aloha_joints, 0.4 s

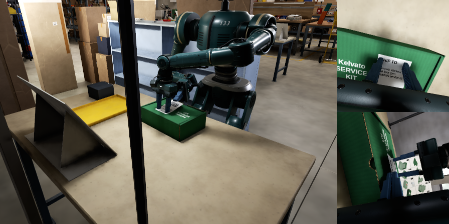R joints -2 27 -60 125 -57 -52 -17, 374 -24 96, 94 29 -18, 19 -2 98, 0. L joints 85 11 -99 84 -98 77 -108, 475 -12 93, 9 -2 -100, -5 -100 2, 44. Torso joints 410. Base. Camera 1152 644 527, -66 -61 -43, -68 74 -1
[1.487, 0.195, -1.731, 1.473, -1.715, 1.346, -1.881, 0.40, -0.035, 0.474, -1.053, 2.183, -0.991, -0.904, -0.303, 0.00, 0.410, 0.000, 0.000, 0.000]

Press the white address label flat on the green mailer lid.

[1.479, 0.193, -1.737, 1.466, -1.721, 1.337, -1.892, 0.40, -0.034, 0.474, -1.053, 2.183, -0.989, -0.903, -0.304, 0.00, 0.410, 0.000, 0.000, 0.000]
